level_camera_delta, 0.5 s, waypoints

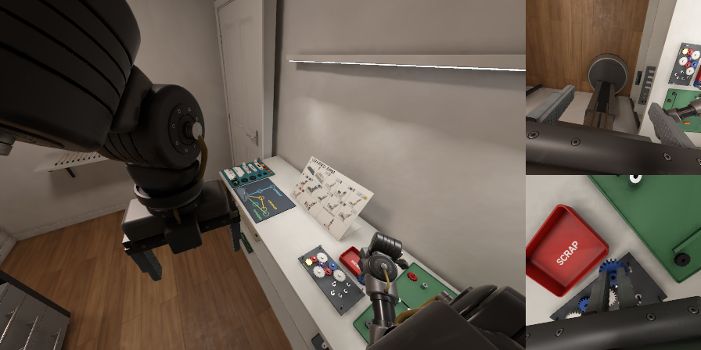R 399 723 340, 1 100 0, 1 0 -100, 13. L -102 262 157, 0 100 0, 92 0 39, 110. Base. Head -23 34. Camera 799, 0 57 82, 100 0 0

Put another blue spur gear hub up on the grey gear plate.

R404511503500504501487 L500500500 B500500500
